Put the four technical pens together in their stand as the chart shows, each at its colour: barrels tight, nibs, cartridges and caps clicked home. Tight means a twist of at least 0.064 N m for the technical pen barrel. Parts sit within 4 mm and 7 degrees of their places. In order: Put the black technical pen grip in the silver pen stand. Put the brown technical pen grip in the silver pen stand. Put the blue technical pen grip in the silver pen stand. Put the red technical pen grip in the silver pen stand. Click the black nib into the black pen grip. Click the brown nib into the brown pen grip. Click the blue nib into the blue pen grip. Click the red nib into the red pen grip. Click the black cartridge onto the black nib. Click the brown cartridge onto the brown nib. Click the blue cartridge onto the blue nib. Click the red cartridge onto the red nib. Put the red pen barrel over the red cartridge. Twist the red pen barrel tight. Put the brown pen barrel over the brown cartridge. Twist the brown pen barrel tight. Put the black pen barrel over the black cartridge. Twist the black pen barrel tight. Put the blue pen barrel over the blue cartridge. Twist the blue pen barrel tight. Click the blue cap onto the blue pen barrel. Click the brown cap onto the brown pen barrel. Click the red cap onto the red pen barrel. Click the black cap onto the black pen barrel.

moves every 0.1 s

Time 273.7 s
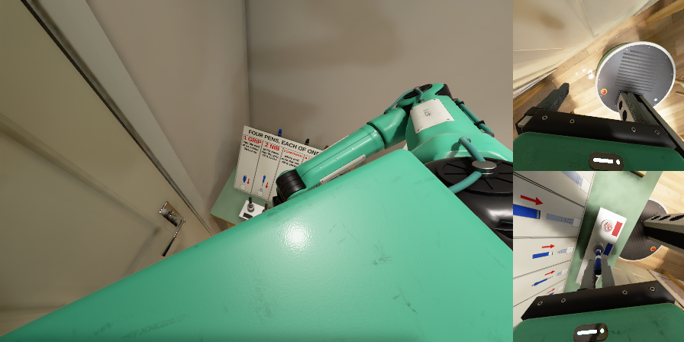C560 R524688313500600499513499401011e601592343 L425747219500600500590500543110e427632148 E474560

R500502499
hold
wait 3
R500500499
R499502499501501500500
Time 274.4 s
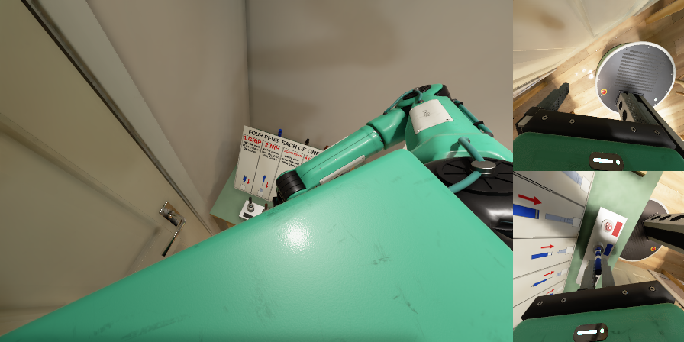C560 R524689313500600499513499401011e601592343 L425747220500600500590500543110e427632148 E474560

R499503499
R500504500
R500504499
R500503498
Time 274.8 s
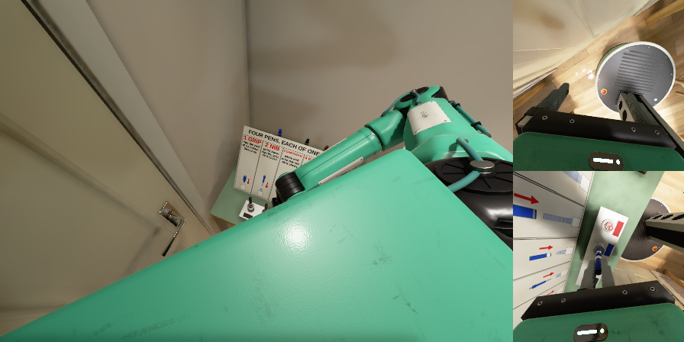C560 R524691313500600500512500401011e600594343 L425747220500600500590500543110e427632148 E474560

hold
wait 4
R500500500
R500501500
hold
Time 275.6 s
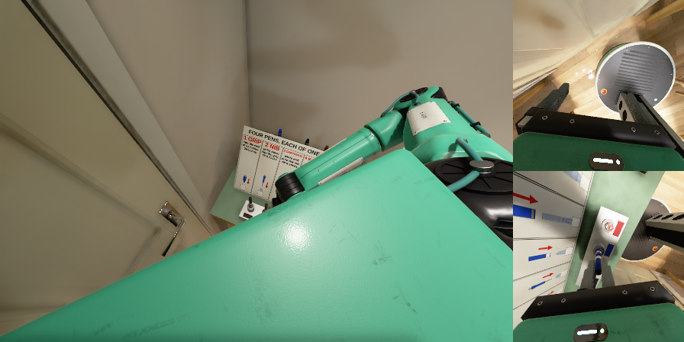C560 R524691313500600500512500401011e600594343 L425747220500600500590500543110e427632148 E474560

R500501499
hold
R500501499
R500501499
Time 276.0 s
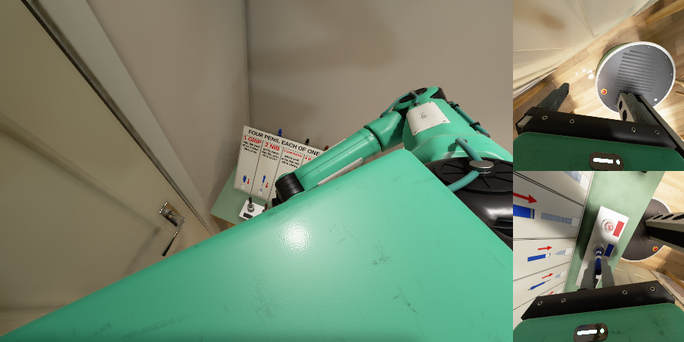C560 R524692313500600500512500401011e600594343 L425747220500600500590500543110e427632148 E474560

R500502499
hold
R500502500
R500503500
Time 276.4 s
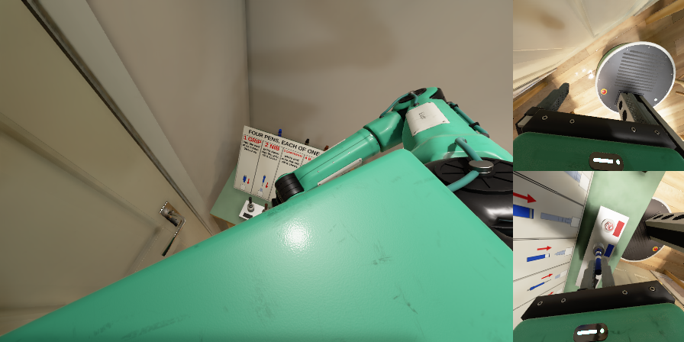C560 R524692313500600500512500401011e600594343 L425747220500600500590500543110e427632149 E474560

R501504499
R501504499
hold
R500503500
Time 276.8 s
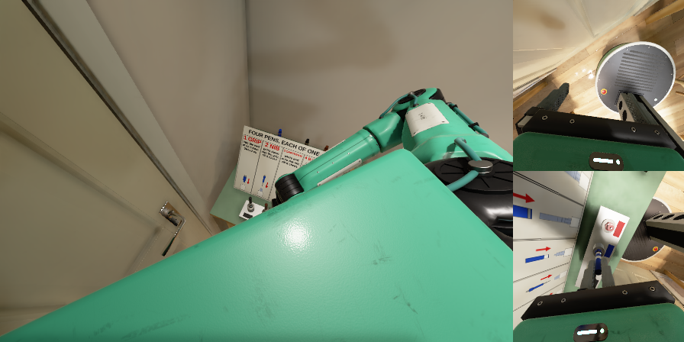C560 R524693313500600500512500401011e600595343 L425747220500600500590500543110e427632149 E474560

R500503500
R500504499
R500499499
hold
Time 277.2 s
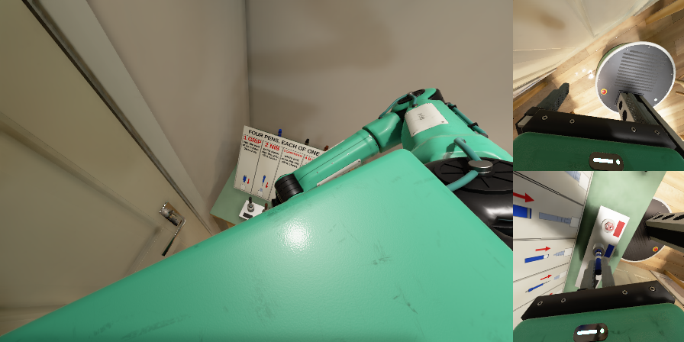C560 R524693313500600500512500401011e600595343 L425747220500600500590500543110e427632149 E474560

hold
hold
hold
hold
R501499499500500501519
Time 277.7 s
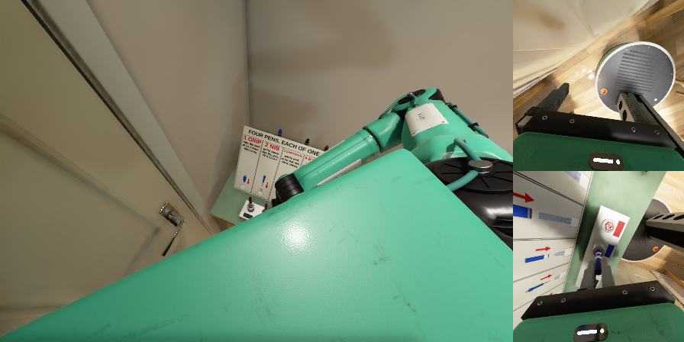C560 R524693313500600500512500401013e600595343 L425746220500600500590500543110e427632148 E474560

hold
R501494500
R500487499
R500478500
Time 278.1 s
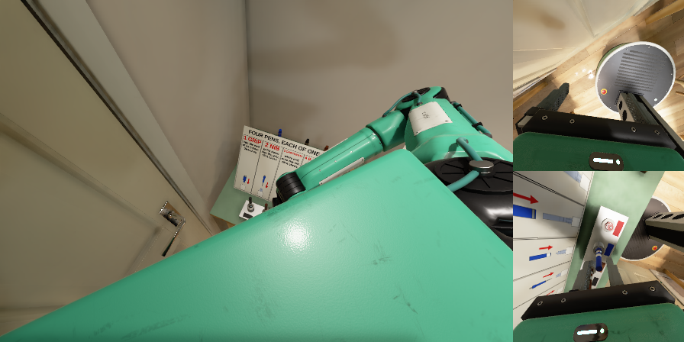C560 R524690313499600500512500401030e601594342 L425746219500600500590500543110e427632148 E474560

R502470502
R508462510
R515457518500500500503
R521457524e530461493
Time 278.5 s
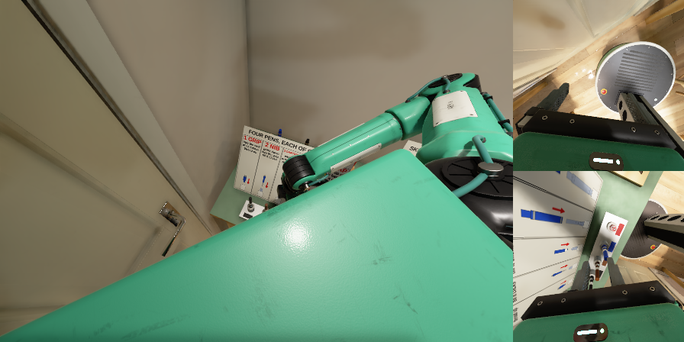C560 R528674319499600500512500401033e609584342 L425747220500600500590500543110e427632148 E474560

R523459527500500499494
R525462529500501499500
R526464530
R528466532500501500500
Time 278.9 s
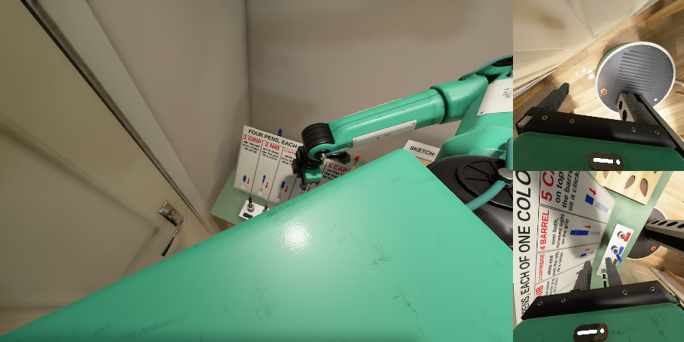C560 R539657331500600500511500401027e623568334 L425746220500600500590500543110e426631148 E474560

R528467533
R529471536500501500500
R530476537
R532482538
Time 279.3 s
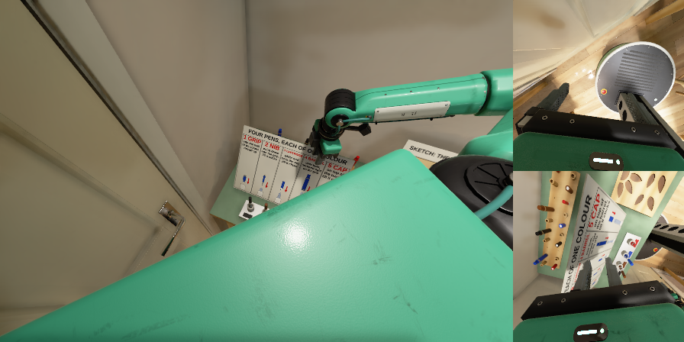C560 R551646347499600499510500401027e634560323 L425746220500600500590500543110e426631148 E474560

R534486539500501500500
R537493538
R540501537501501499500
R541509535501501499500
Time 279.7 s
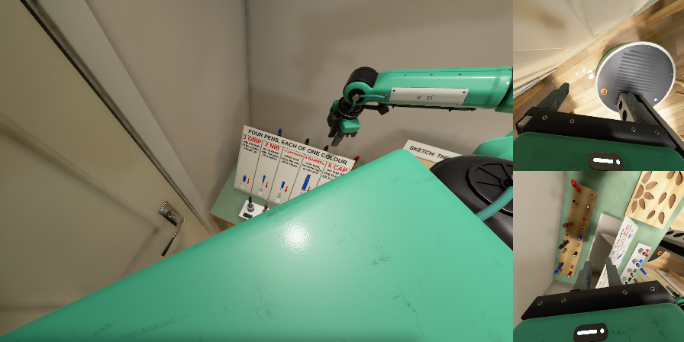C560 R567645363499600500509500400027e639557315 L425746220500600500590500543110e426631148 E474560

R541516533
R536525528500501500500
R530534522
R521543513e492504513
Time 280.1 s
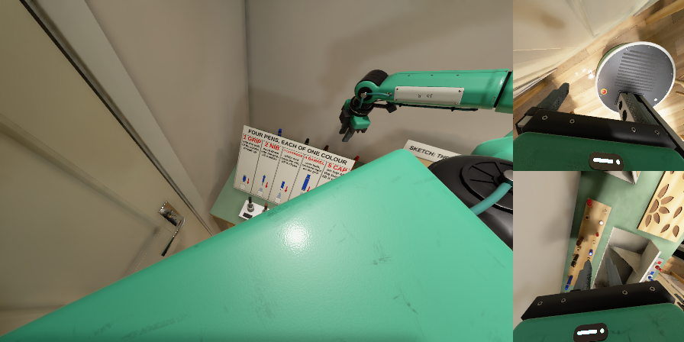C560 R582657375499600499508499400027e639558315 L425746220500600500590500543110e426632148 E474560

R512549505e489507517
R505552499e486511519
R501552496e485516520
R500552495
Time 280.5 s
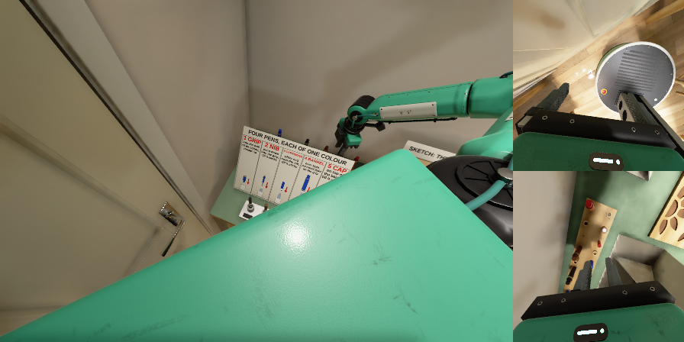C560 R584680375499600499508499400027e633562323 L425746220500600500590500543110e426631148 E474560

R500551496
R501543496
R501534497
R500523498
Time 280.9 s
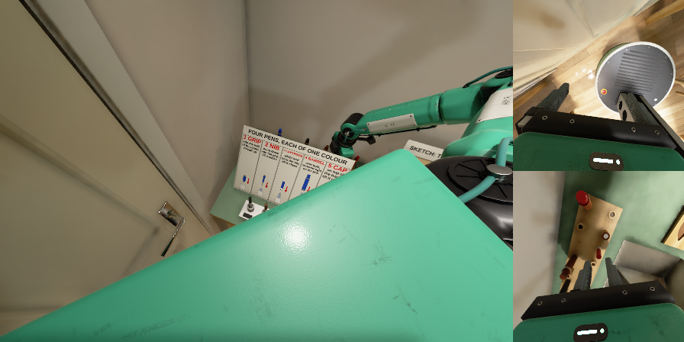C560 R585697374499600499508499400027e626570330 L425746219500600500590500543110e426631148 E474560

R500516498
R500509499
R499504499
R499501499
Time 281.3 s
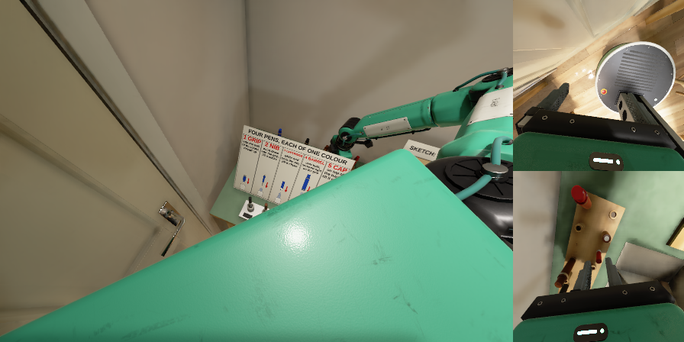C560 R585701374499600499508499400027e624573331 L425746219500600500590500543110e426631148 E474560

hold
hold
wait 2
R499503499
R499507498501501499500
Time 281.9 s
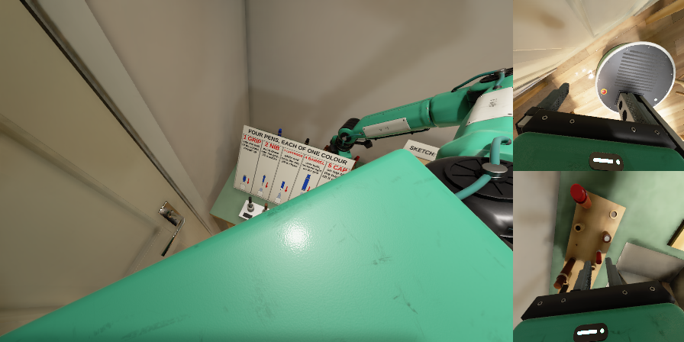C560 R584702374499600499508499400027e624574332 L425746220500600500590500543110e426631148 E474560

R498510498
R499511499
R499512499
R500512499
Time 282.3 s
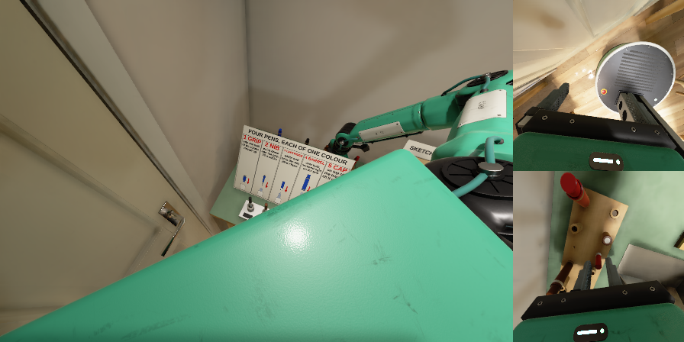C560 R584707374500600500507500400027e621577333 L425746219500600500590500543110e426631148 E474560

R500509500
R500507499
R500504498
R500502498
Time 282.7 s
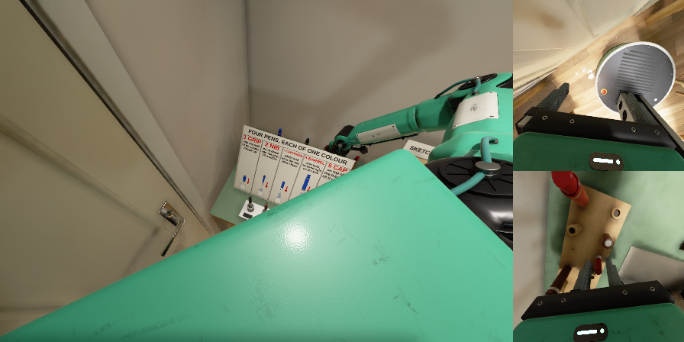C560 R584711374500600500507500400027e620579334 L425746219500600500590500543110e426631148 E474560

R500500499
hold
hold
R499499499500500500473
hold
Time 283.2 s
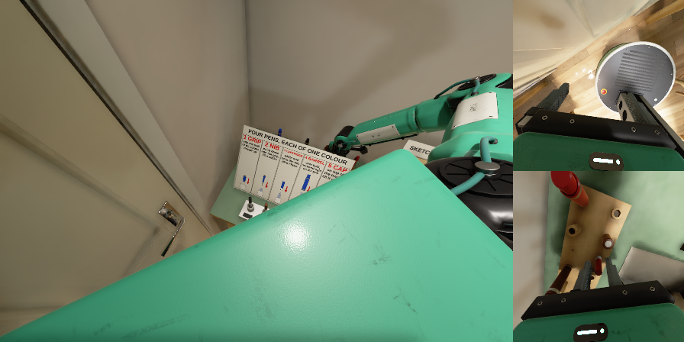C560 R584711374500600500507500400020e619579334 L425746219500600500590500543110e426631148 E474560

hold
hold
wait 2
R500495499
R500491499
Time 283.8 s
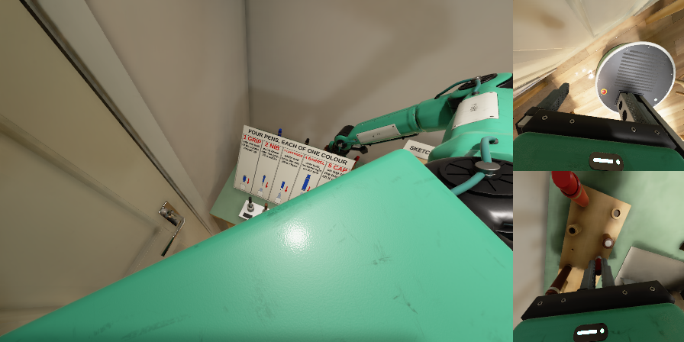C560 R584710374500600500507500400011e620579334 L425746219500600500590500543110e426631148 E474560

R500484499
R501478498
R500470498
R499462499e514478491
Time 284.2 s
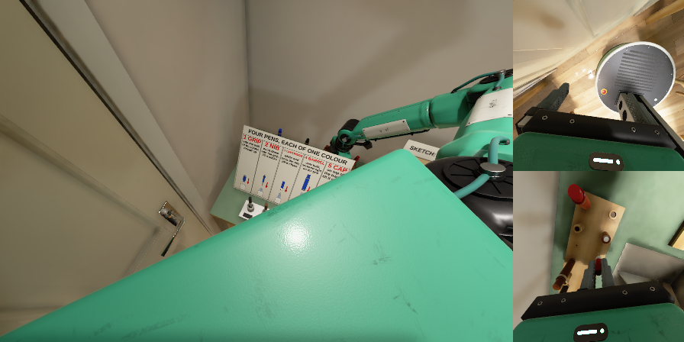C560 R585702374500600500507500400011e624574331 L425746219500600500590500543110e426631148 E474560

R498455500
R499450501
R500449500
R500447500
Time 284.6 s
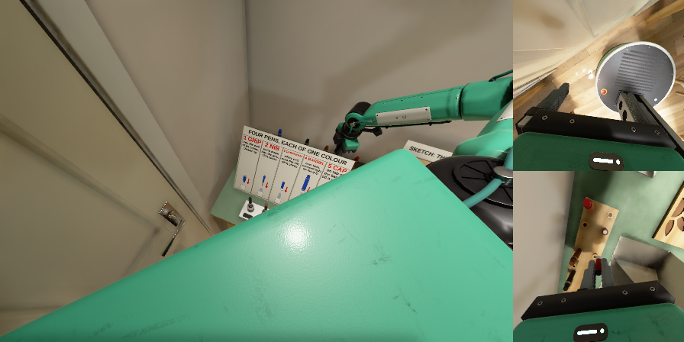C560 R585683374500600500507500400011e632565325 L425747219500600500590500543110e426632148 E474560

R500446501
R499445501
R495445497
R491447491
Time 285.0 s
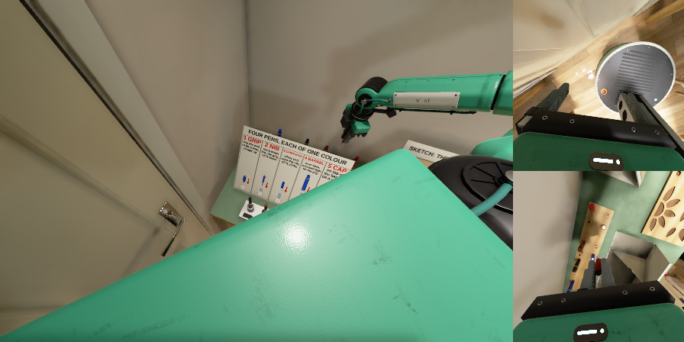C560 R583658374500600500507500400011e638558316 L425746219500600500590500543110e426632148 E474560

R487450484
R483454476499499500500
R478463468
R474475461500499500500
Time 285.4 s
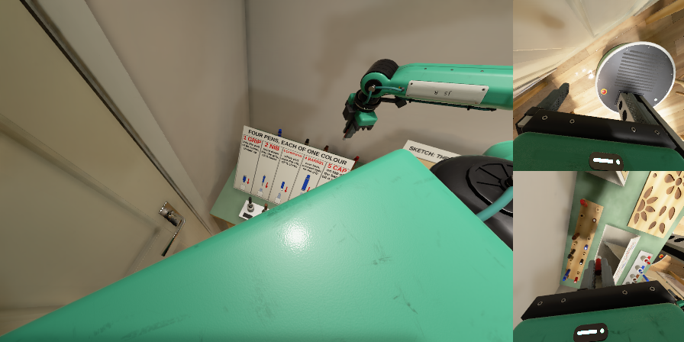C560 R576641364500600500508500400011e643555308 L425746220500600500590500543110e426632148 E474560

R470487458
R468496456499499500500
R468505456
R470512456
